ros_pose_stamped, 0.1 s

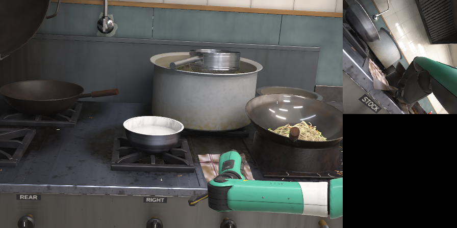R 453 -122 846, 9 -79 -61, 50 -50 71, 0, tips 21 48 154, 25 67 155, 9 54 88. Camera -270 1067 1442, 62 -73 -29, -75 -66 6
pose: {position: {x: 0.4530, y: -0.1224, z: 0.8457}, orientation: {x: 0.862, y: 0.250, z: -0.076, w: 0.434}}
gripper: {position: 0.0000}
thumb: {thumb_x: 0.0209, thumb_y: 0.0477, thumb_z: 0.1537}
index: {index_x: 0.0252, index_y: 0.0666, index_z: 0.1555}
middle: {middle_x: 0.0087, middle_y: 0.0545, middle_z: 0.0881}

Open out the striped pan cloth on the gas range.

pose: {position: {x: 0.4598, y: -0.1277, z: 0.8618}, orientation: {x: 0.870, y: 0.264, z: -0.094, w: 0.406}}
thumb: {thumb_x: 0.0214, thumb_y: 0.0521, thumb_z: 0.1525}
index: {index_x: 0.0257, index_y: 0.0613, index_z: 0.1546}
middle: {middle_x: 0.0087, middle_y: 0.0545, middle_z: 0.0880}
